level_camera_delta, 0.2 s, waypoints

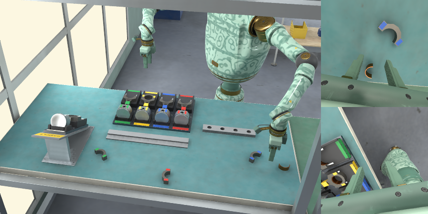R -65 991 1866, 0 100 0, 33 0 94, 50. L 495 1083 1210, 0 100 1, 27 -1 96, 50. Base. Camera 1152, 0 57 82, 100 -1 0

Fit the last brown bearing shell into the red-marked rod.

R500501500499500501500 L521506479499484500500 B499500500
